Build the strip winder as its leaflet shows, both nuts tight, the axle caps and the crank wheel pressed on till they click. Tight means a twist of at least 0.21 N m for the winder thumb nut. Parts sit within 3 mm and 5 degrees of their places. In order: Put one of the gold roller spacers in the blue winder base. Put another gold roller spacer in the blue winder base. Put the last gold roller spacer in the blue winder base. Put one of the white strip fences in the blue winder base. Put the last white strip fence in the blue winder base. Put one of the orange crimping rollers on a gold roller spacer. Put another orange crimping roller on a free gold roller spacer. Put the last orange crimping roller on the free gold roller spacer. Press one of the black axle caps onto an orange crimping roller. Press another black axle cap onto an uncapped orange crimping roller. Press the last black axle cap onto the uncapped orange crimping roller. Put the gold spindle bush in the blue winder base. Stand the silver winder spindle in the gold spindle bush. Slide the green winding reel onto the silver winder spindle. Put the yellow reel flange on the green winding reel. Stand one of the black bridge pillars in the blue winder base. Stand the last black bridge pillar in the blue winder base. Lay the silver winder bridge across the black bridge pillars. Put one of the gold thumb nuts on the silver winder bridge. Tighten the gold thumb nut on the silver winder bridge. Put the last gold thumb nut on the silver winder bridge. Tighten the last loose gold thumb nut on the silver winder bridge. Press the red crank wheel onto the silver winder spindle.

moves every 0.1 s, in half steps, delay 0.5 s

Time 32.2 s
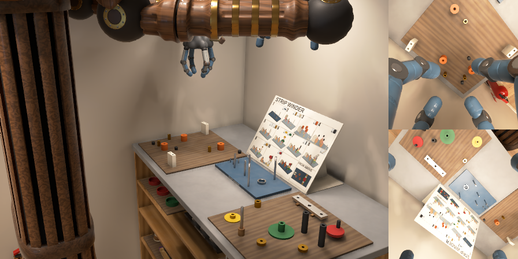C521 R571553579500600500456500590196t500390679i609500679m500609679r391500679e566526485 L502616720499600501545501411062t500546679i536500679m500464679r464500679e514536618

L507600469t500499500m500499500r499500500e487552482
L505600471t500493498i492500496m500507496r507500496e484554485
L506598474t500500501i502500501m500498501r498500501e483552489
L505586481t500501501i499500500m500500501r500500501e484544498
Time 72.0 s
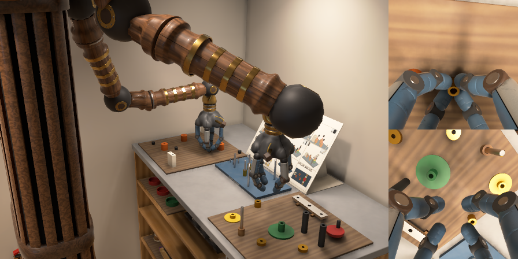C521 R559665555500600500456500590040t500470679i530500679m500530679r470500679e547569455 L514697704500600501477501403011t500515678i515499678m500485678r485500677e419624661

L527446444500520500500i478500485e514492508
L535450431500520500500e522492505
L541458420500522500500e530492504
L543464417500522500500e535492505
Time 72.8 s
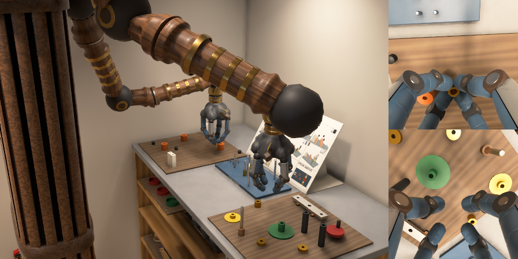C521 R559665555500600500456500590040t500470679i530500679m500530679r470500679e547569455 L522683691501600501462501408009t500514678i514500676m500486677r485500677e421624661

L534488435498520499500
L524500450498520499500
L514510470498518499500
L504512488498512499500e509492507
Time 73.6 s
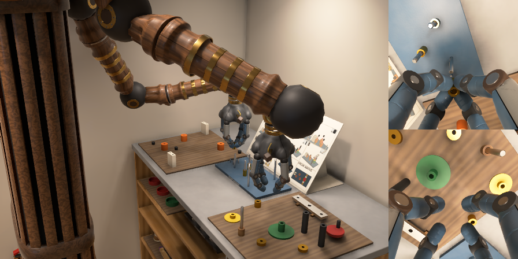C521 R559665555500600500456500590040t500470679i530500679m500530679r470500679e547569455 L539675660500600501434501425009t500514678i514500676m500486677r485500677e435621660

L497504500502500501500
L497510500503500502500
L499512502
L499512502
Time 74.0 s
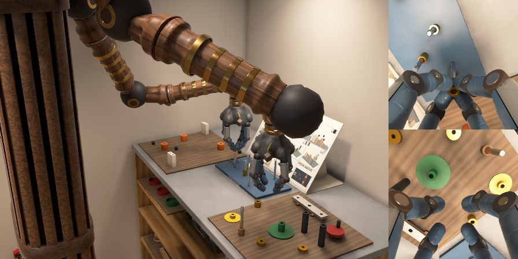C521 R559665555500600500456500590040t500470679i530500679m500530679r470500679e547569455 L539677659500600501431501427009t500514678i514500676m500486677r485500677e436620661

L497514500500500500500
L496516499
L497512500
L497508500
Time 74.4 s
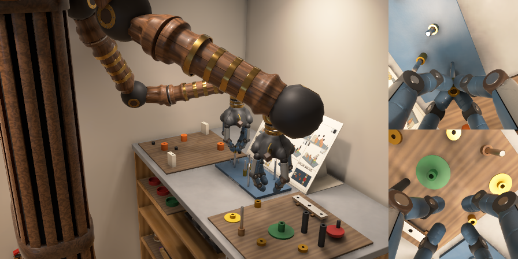C521 R559665555500600500456500590040t500470679i530500679m500530679r470500679e547569455 L539678659499600502431501427009t500514678i514500676m500486677r485500677e436620661

hold
hold
hold
L497508500
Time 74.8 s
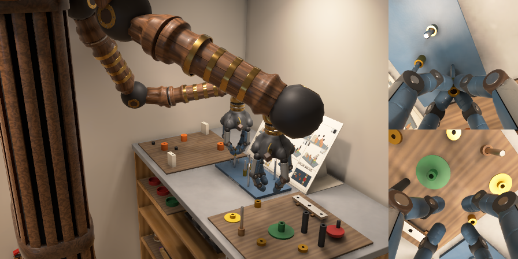C521 R559665555500600500456500590040t500470679i530500679m500530679r470500679e547569455 L539682659499600502431501427009t500514678i514500676m500486677r485500677e436620660

L497522500i477501485m501523485r522499486
L497538500
L497548500
L497544500
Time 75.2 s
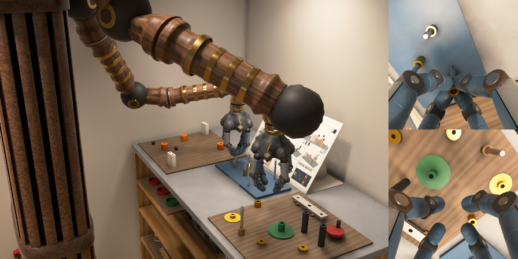C521 R559665555500600500456500590040t500470679i530500679m500530679r470500679e547569455 L539683659499600502431501427009t500514678i514500676m500486677r485500677e436620659

L497536500t500487492i482500489m500518489r517500490e506498502
L497524500t500496498i494500497m500506497r506500497
L496512502t500501500i501500500m500499500r499500500
L497504500t500501500i501500500m500499500r499500500
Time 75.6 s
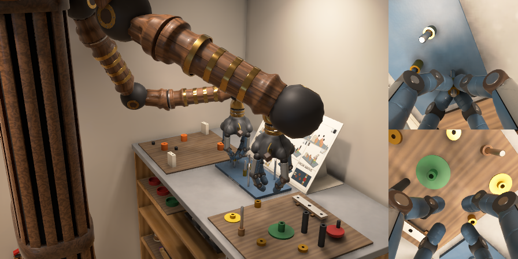C521 R559665555500600500456500590040t500470679i530500679m500530679r470500679e547569455 L540689659499600502431501427009t500514678i514500676m500486677r485500677e436621658

L497504500t500502500i502500500m500499500r498500500
Lt500502499i502500499m500498499r498500499
L497498500t500506500i506500500m500494500r494500500
L497486500t500509501i509500501m500490501r491500501
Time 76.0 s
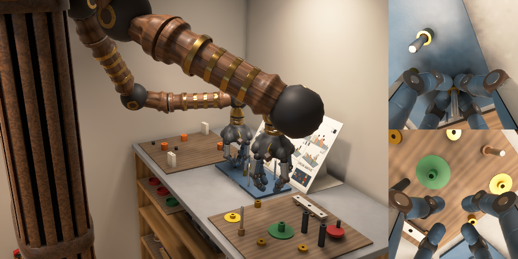C521 R559665555500600500456500590040t500470679i530500679m500530679r470500679e547569455 L540696659499600502431501427010t500515678i514500677m500486677r485500677e436621658

L496472499
L496450499i505500502r495500502
L497434500500502500500t500503500i504500501m500496501r497500501
L497430507500504503500t500508500i509500501m500492501r492500501
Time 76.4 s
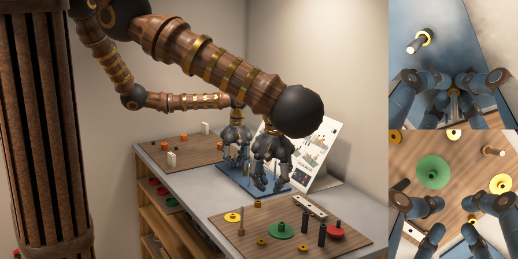C521 R559665555500600500456500590040t500470679i530500679m500530679r470500679e547569455 L540697659499600502431501427015t500518678i517500677m500483677r482500677e436622657

L492436517500508503500e510480529
L486450543502516501500e501480537
L479462571502522501500e493478543
L473476588500524503500e488478544
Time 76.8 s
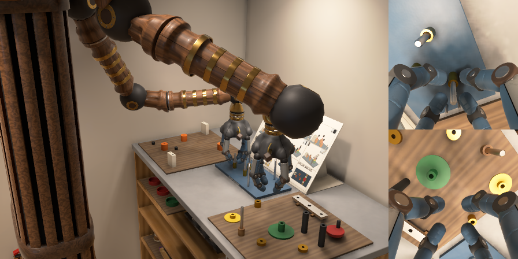C521 R559665555500600500456500590040t500470679i530500679m500530679r470500679e547569455 L539689659499600502431501428033t500526679i525500678m500474678r474500678e436622658

L468486597502524504500e484476546
L469494600502524504500e482476545
L470496602502522501500e485474544
L470498599502522501500e483474543
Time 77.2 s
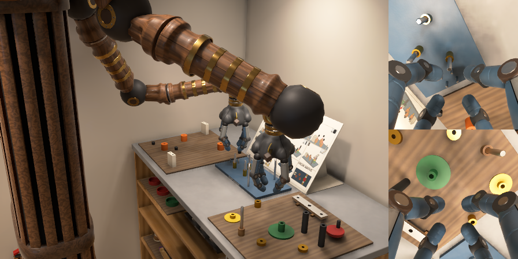C521 R559665555500600500456500590040t500470679i530500679m500530679r470500679e547569455 L538677665499600504425502434047t500534679i533500679m500467679r467500679e435619663

L469498596503524502500e485472542
L468498597503524502500e488472541
L468498597502522501500e489470540
L468498597503522502500e492468539
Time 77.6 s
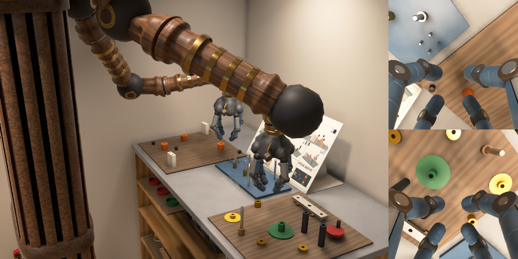C521 R559665555500600500456500590040t500470679i530500679m500530679r470500679e547569455 L532674687498600505414500449048t500534679i534500679m500467679r467500679e431615672

L469496596503524502500e494464539
L469496596503524502500e496464537
L471496597503524502500e500464536
L471498597503522502500e504462534
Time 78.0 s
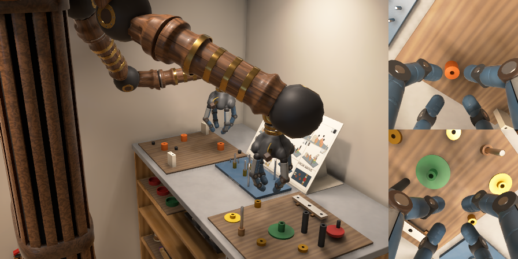C521 R559665555500600500456500590040t500470679i530500679m500530679r470500679e547569455 L525674708497600507406500466048t500534679i534500679m500467679r467500679e426609681

L471498597502522501500e508462532
L472502593502524501500e512460530
L473504588503524502500e517462527
L477510574505522504500e521470519
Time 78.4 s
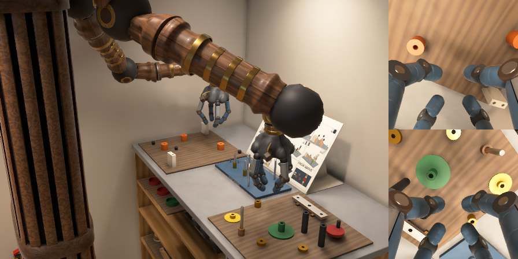C521 R559665555500600500456500590040t500470679i530500679m500530679r470500679e547569455 L519674730496600509401498484048t500534679i534500679m500467679r467500679e423602690

L483516553503522502500
L489516530503520502500
L494514511503514502500
L497508500503508500500
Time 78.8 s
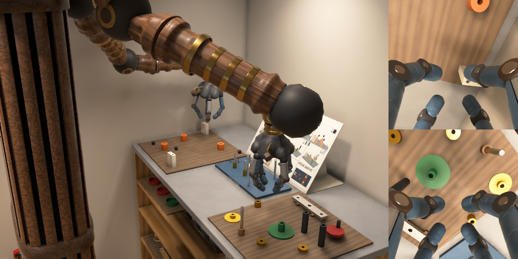C521 R559665556500600500456500590040t500470679i530500679m500530679r470500679e547569455 L513675752496599510400496502048t500534679i534500679m500467679r467500679e423594697

hold
hold
hold
hold
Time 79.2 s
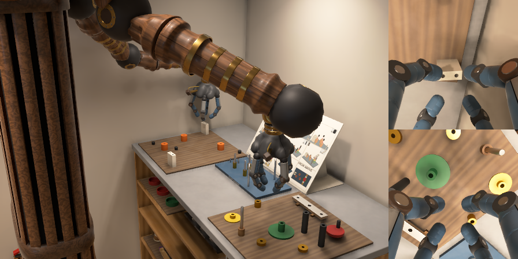C521 R559665556500600500456500590040t500470679i530500679m500530679r470500679e547569455 L510679763495599512402493517048t500534679i534500679m500467679r466500679e426589700

hold
L501496496
L501496493
hold
hold
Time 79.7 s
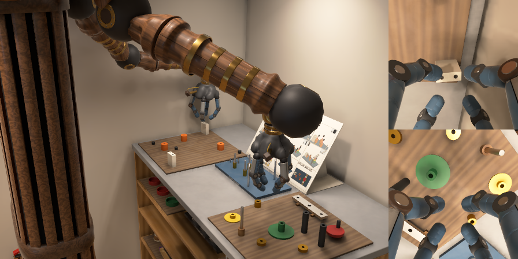C521 R559665556500600500456500590040t500470679i530500679m500530679r470500679e547569455 L510679763495599513402493519048t500534679i534500679m500467679r466500679e426590700

hold
L500506500
L501514498500498500500
L500526497
L498536499500498500500
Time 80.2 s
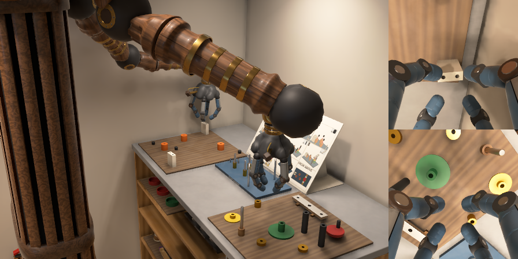C521 R559665556500600500456500590040t500470679i530500679m500530679r470500679e547569455 L510679762495599513402493519048t500534679i534500679m500467679r466500679e426590700

L498536499
L500526497t500497500i497500500m500504500r503500500
L497516498t500492500i491500500m500506500r509500500
L497508498t500489500i489500500r506500500
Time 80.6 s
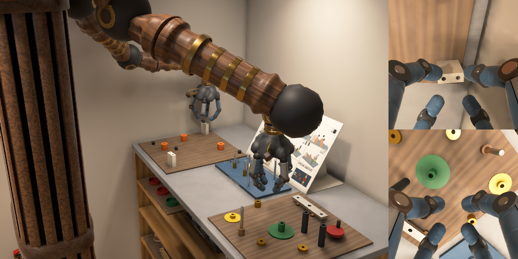C521 R559665556500600500456500590040t500470679i530500679m500530679r470500679e547569455 L510682762495599512402493518048t500534679i534500679m500467679r466500679e427590699

L498502496t500495500i494500500m500506500r506500500
Li498500499m500503499r502500499
Lt500493496i489500494m500513494r513500494
L498498499t500486493i480500489m500521489r521500489
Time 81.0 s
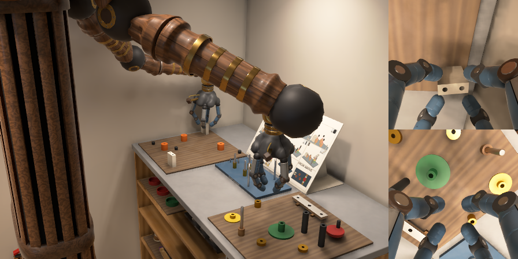C521 R559665556500600500456500590040t500470679i530500679m500530679r470500679e547569455 L511689763495599512402493518045t500532679i532500679m500468679r468500679e431591697

Lt500484491i477500487m501523487r523501487
L498494499t500486493i480498489m503519490r521503489
L498484496t500489494i485494492m506515492r518507490
L499472492t500490495i488490494m507513493r517509491
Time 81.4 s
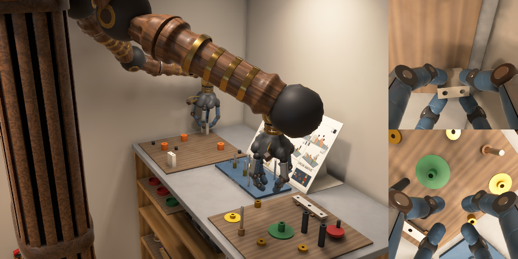C521 R559665556500600500456500590040t500470679i530500679m500530679r470500679e547569455 L510690762495599512402493518032t500525679i525500679m499474679r474500679e431592697

L504460473500502500500t500491495i489489494m507512494r515511492
L512454450t500492496i489488495m507511495r514512493e482502503
L520462424500504500500t500493496i490488495m507510495r513512493e485510496
L525472405i491488495m508509495r513513493e493518487
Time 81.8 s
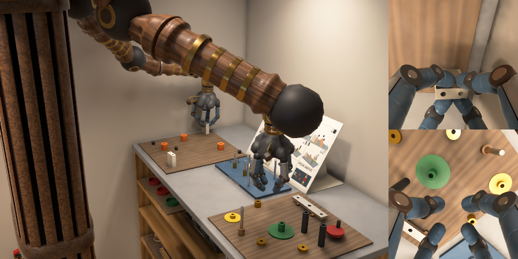C521 R559665556500600500456500590040t500470679i530500679m500530679r470500679e547569455 L511690763495599512402493518019t500520676i517506675m496482675r480494676e431592697

L531484394499504502500t500494497i492487496m508508496r511513494e502522481
L532492393499504502500t500495497i493488496m509507496r510512494
L531494394499504502500i494488496m509506497r510512495
L528494394499504502500r509511495
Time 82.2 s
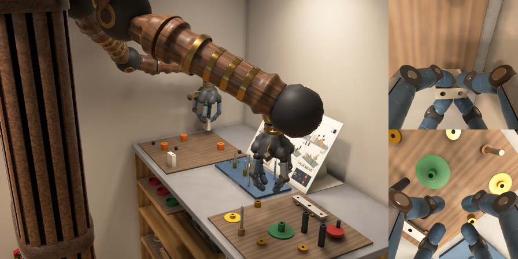C521 R558665556500600500456500590040t500470679i530500679m500530679r470500679e547569455 L513682755496599513402493519020t500520677i518505676m496481676r480495677e426593697

L528494394499504502500i494489497m510506497
L528496394498504499500t499495497i493488496m510507496r510512495e522516479
L528496394498504499500t499494497i492488496r511512494e523512480
L526494398499504502500
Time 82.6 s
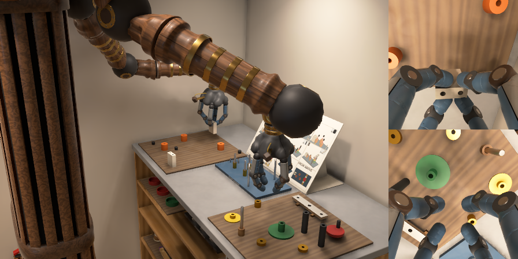C521 R559665555500600500456500590040t500470679i530500679m500530679r470500679e547569455 L519679736496599513403493521020t500520677i518504676m496481676r480496677e423598694

L526494398499504502500t499493497m511508496
L527494396500504500500t499493497
L527496399500504500500t499494496
L526500406500504500500t499494497m511507496r510512495e539504477
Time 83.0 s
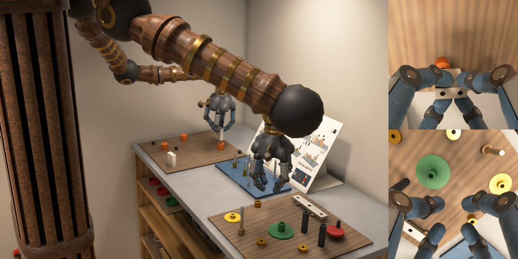C521 R559665555500600500456500590040t500470679i530500679m500530679r470500679e547569455 L526678710497599513403493525021t500521677i518504676m497481676r480496677e425604688

L524510419498504499500t499495497i493489496m510507496r509512495
L516514438498504499500t499495497i493488496r510512495
L507518462497504500500t499494497
L502516484t499494497m511507496
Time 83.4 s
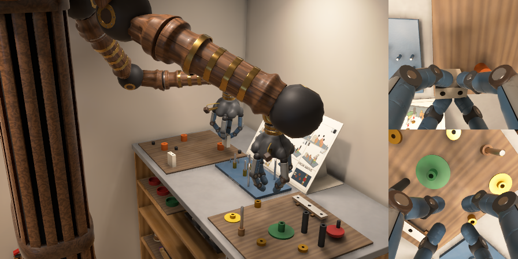C521 R559665555500600500456500590040t500470679i530500679m500530679r470500679e547569455 L532676687496599514404493527021t500520677i518504676m497480676r480496677e430607682

L498510496500502500500
hold
hold
L497498500
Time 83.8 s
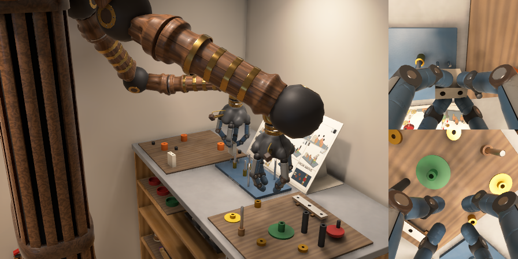C521 R559665555500600500456500590040t500470679i530500679m500530679r470500679e547569455 L537679671497599514405493530021t500521677i518504676m497480676r480496677e436609677

hold
hold
L496498502t499494497
Lt499494497
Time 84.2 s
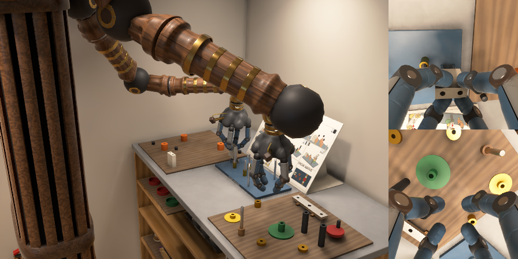C521 R559665555500600500456500590040t500470679i530500679m500530679r470500679e547569455 L538681670496599513405492532021t500520677i518504676m497480676r480496677e437610676

L496500502t499494497
Lt499494497
Lt499494497
Lt499494497
L497500500500496500500t498494497
L493502502501490498500t498494497
